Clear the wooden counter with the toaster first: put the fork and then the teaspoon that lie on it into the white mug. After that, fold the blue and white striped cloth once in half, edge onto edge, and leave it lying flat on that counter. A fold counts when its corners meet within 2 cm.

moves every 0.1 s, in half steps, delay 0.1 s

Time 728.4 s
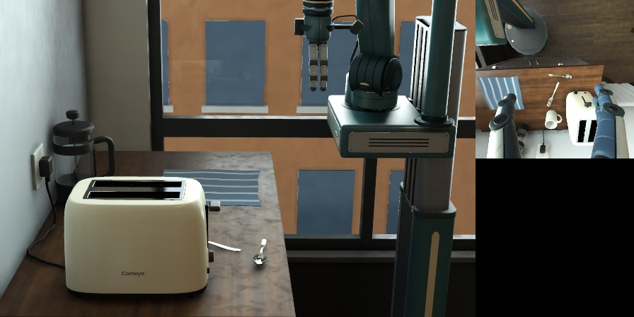C518 R540584640500600500502500400106t500437622i510562623m490562623e573536687

R499500503
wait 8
R498502504t500501500i500499500m500499500
R491514504500502500500t500509500i500491500m500491500
R478532503500506500500t500512500i500488500m500488500
R463552502500508500500t500511500i500489500m500489500
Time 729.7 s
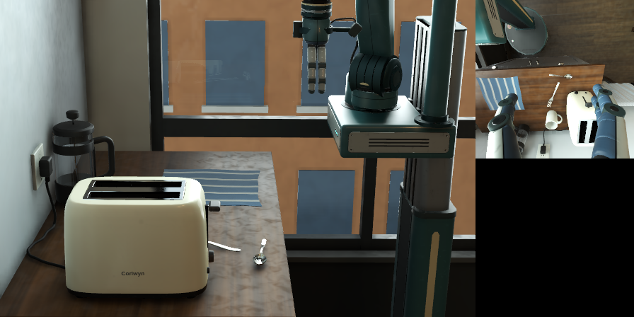C518 R538586640500600500500500400102t500441623i510557624m490557624e573536687

R454566503500510500500t500509499i500490499m500490499
R450574504498512501500t500507499i500490497m500490497
R449576502498512501500t500506500i500489495m500489495
R448578505498512501500t500506499i500487489m500487489
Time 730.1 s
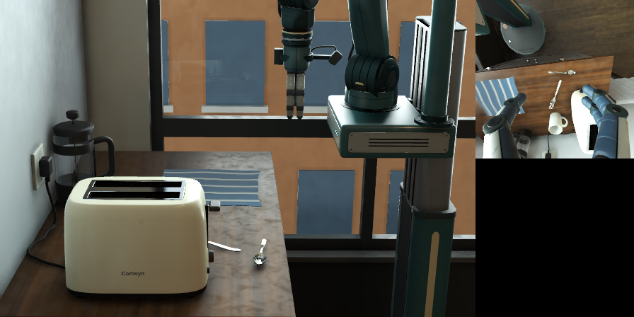C518 R527603640500600500491500400074t500454622i510542621m490542621e566537683

R450578504498512501500t500506496i500488488m500488488
R449576502498512501500t500507493i500489490m500489490
R449576502500512500500t500508490i500490495m500490495
R448578505500512500500t500512489i500490498m500490498
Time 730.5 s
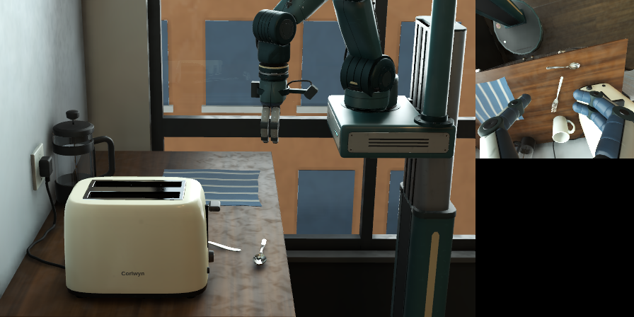C518 R516620640501600500482501402051t500462616i510528610m490528610e555541677

R450578504498512501500t500510492i500495500m500495500
R449576502498512501500t500508496i500495500m500495500
R449576502499512503500t500505499i500495500m500495500
R452576503499512503500t500505500
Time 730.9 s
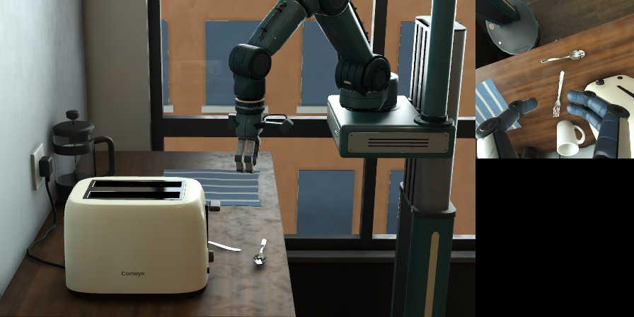C518 R505638641501600500473501404034t500473608i510521609m490521609e542549671

R452576503498510501500t500508500
R453572502498510501500t500507499i500499499m500499499
R456568502498510501500t500503500i500499500m500499500e457558482
R466552503498508501500t500500499i500498499m500498499
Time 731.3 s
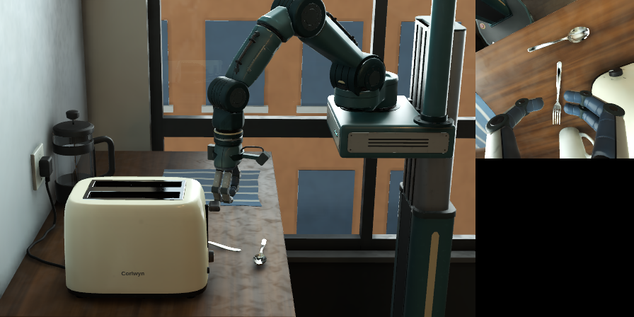C518 R494654641501600500466500406023t500480608i510518609m490518609e530560668

R478536503t500504498i500495498m500495498
R489518502499502503500t500501500i500499500m500499500
Rt500502501i500501501m500501501
Rt500500501
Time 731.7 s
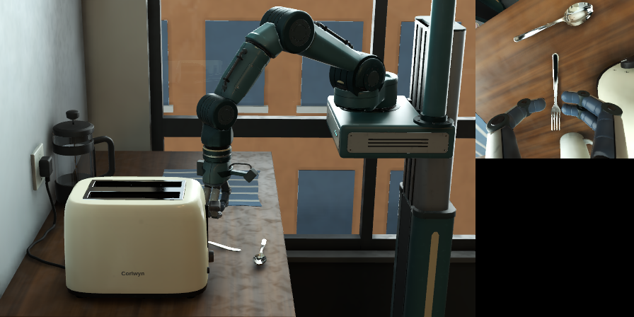C518 R491659641500600500464500407019t500481607i510515608m490515608e527565667

hold
Ri500501500m500501500
hold
R502496503
R503496505
hold
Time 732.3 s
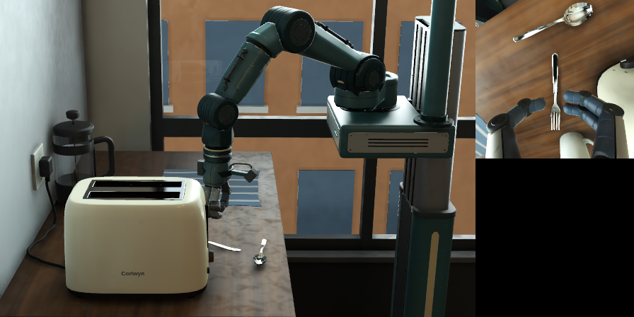C518 R491659641500600500464500407021t500482608i510517609m490517609e527564667

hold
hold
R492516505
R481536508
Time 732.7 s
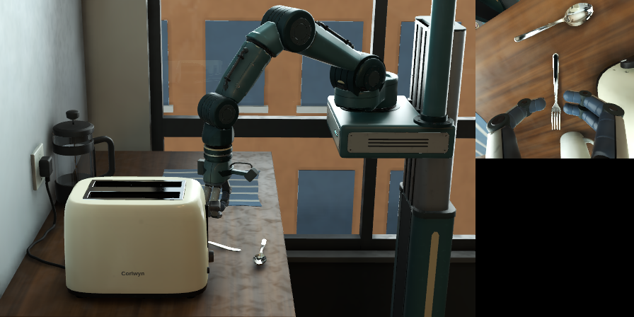C518 R491659641500600500464500407021t500482608i510517609m490517609e527564667

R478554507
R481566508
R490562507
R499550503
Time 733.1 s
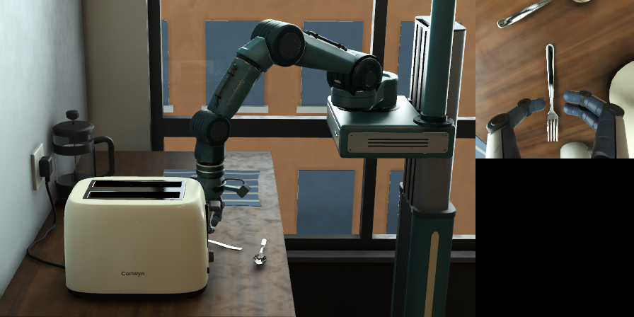C518 R487670642500600500464500407021t500482608i510517609m490517609e521573666

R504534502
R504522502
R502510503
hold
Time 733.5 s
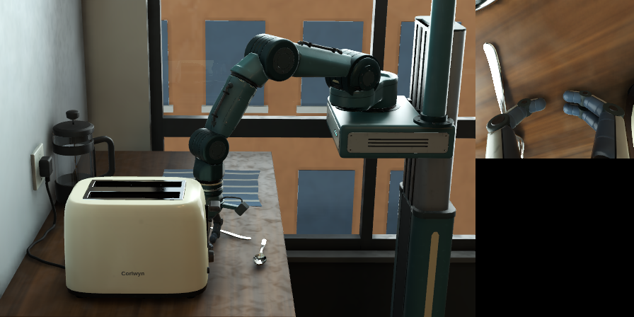C518 R486678642500600500464500407021t500482608i510517608m490517609e519579665

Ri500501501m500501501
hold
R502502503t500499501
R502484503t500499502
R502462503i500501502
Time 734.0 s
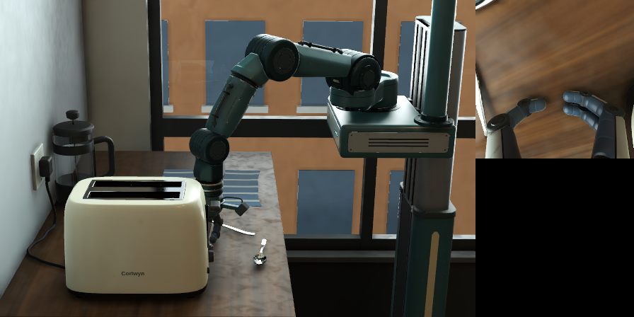C518 R486678642500600500464500407022t500481608i510517609m490517609e519578665

R503438505t500500501i500500501
R509426513500502500500t500501500
R523436535500506500500t500501499i500499499
R537454560500508500500
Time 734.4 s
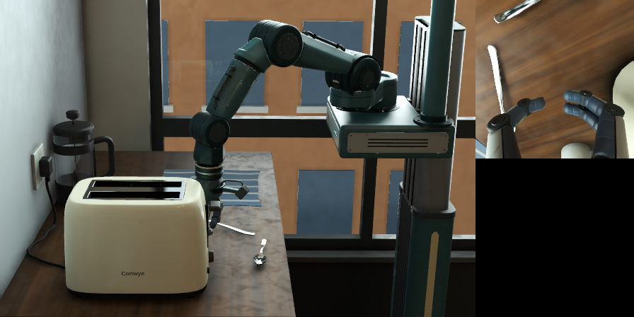C518 R487667643500600500463500407023t500481609i510518610m490518609e522570667

R545472573501510497500
R547484575501510497500e528462532
R538490561502508499500
R528494544502506499500
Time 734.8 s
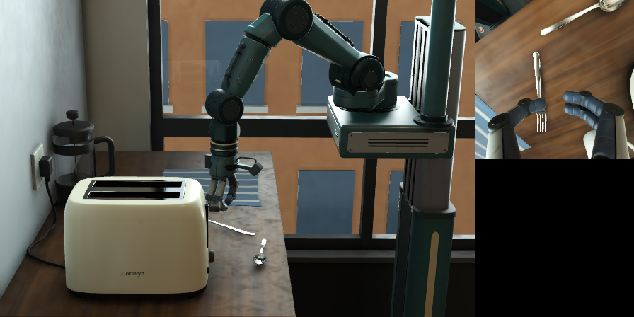C518 R495660657500600499457499410021t500482608i510517609m490518609e527558675

R516498525502504499500
hold
hold
R501498502500500500500
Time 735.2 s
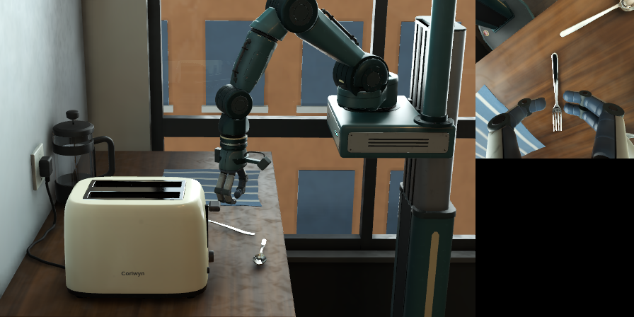C518 R499660663500600500454500411021t500482608i510517609m490518609e529556677

R499500503
R492516505500498500500
R484534508500496500500
R482552509498494501500
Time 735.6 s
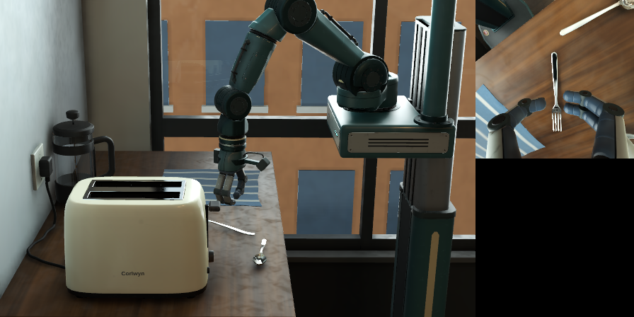C518 R498662663500600500455500411021t500482608i510517609m490518609e526559677

R484562508
R490556507500498500500
R498544504
R504530502
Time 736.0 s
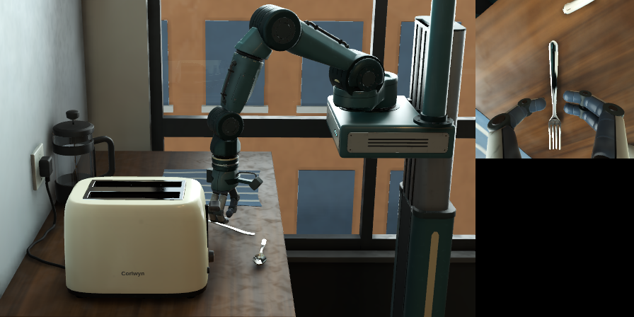C518 R494673664501600500457500410021t500482608i510517609m490518609e520566676

R504520502
R504510502
hold
R501502502
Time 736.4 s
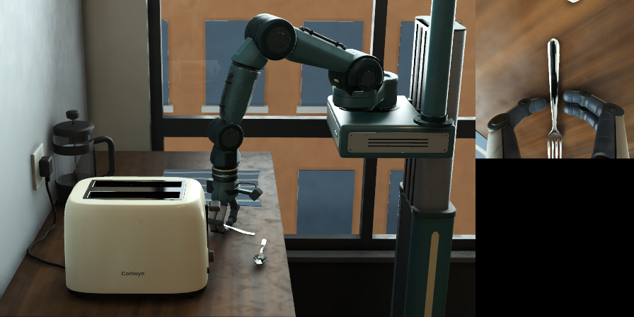C518 R495678664500600500457500410021t500482608i510517609m490518609e518570675

hold
Rt500503501i500496501m500496501
R501500502t500504501
Ri500496500m500495500
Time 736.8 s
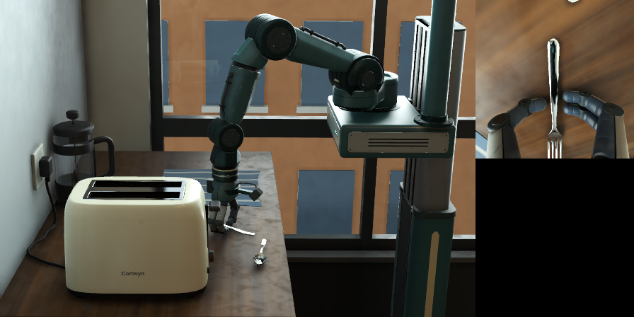C518 R494678664500600500457500410017t500484608i510515609m490516609e518570675

R502500503t500504500i500495500m500495500
Ri500495500m500495500
Rt500503500i500495500m500495500
Rt500503500i500495500m500495500
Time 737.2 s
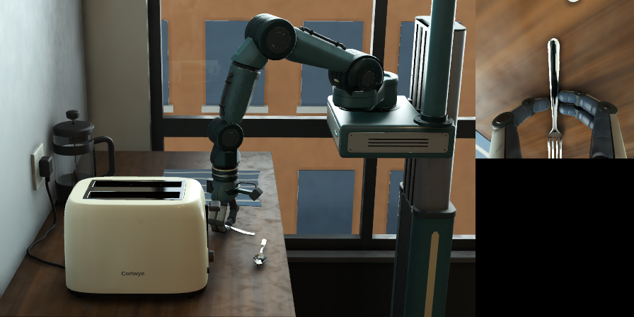C518 R495678664500600500457500410009t500487608i510510609m490510609e518570675

Rt500503500i500495500m500495500
Rt500498500i500501500m500495500
Rt500499500i500499500m500501500
Rt500503498i500498499m500499499
Rt500507497i500495498m500498498
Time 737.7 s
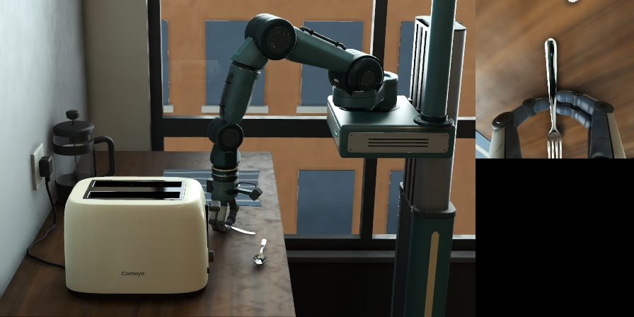C518 R494678664500600500457500410007t500487608i510509609m490507609e518570675

Rt500508496i500494497m500495497
hold
Ri500494497m500494497
hold
R502490503
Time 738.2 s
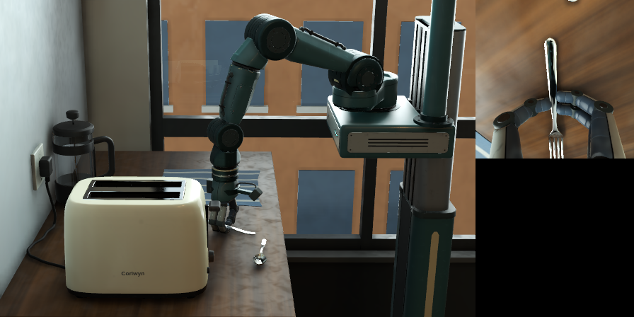C518 R494678664500600500457500410004t500489607i510508609m490507608e518570675

R501480502
R503474501500504500500
R504472502500512500500
R501468502500522500500
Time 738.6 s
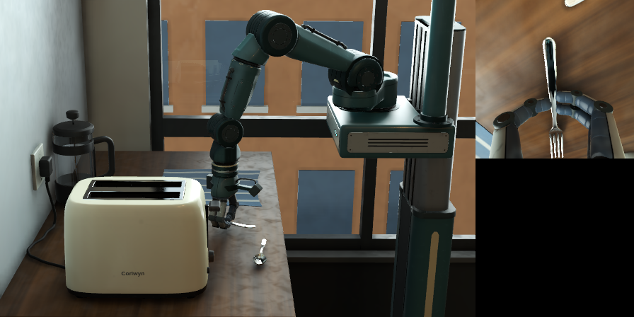C518 R495674664501600500455500411004t500489607i510507608m490507609e520566676

R498462501499532503500
R498460501499538503500
R496462501498538501500
R493464500500538500500
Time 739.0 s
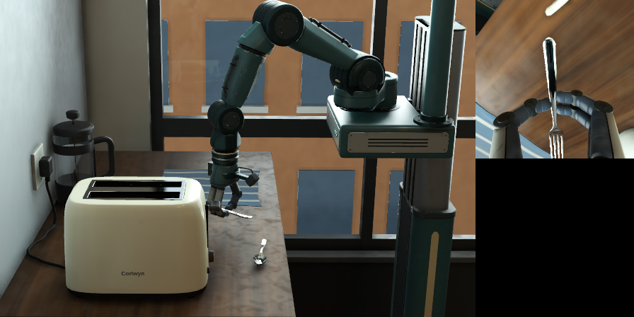C518 R494667664499600500435499424004t500489607i510507608m490507609e524561677

R490466499498538501500
R487468499499538503500
R487470499499540503500
R486470497497540502500
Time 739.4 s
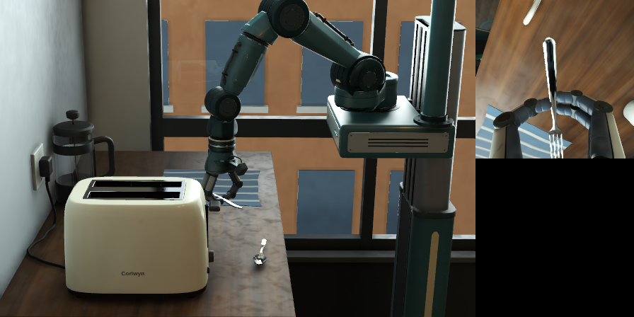C518 R492660664498600499418498442004t500489607i510507608m490507609e526558678

R486470497497538502500
R487470499497538502500
R487470499497538502500
R486470497497538502500
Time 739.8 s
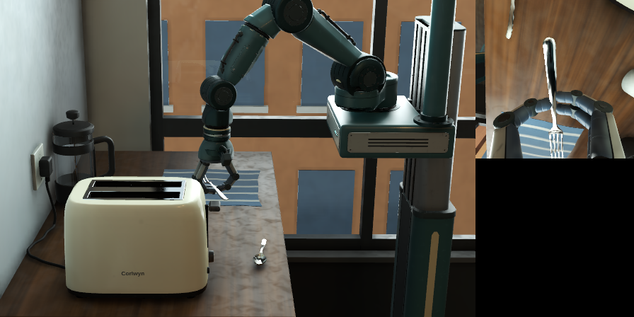C518 R488654663496600498405496469004t500489607i510507608m490507609e527556679

R486470497498538501500
R486470497497538502500
R486472497497538502500
R487470499497538502500
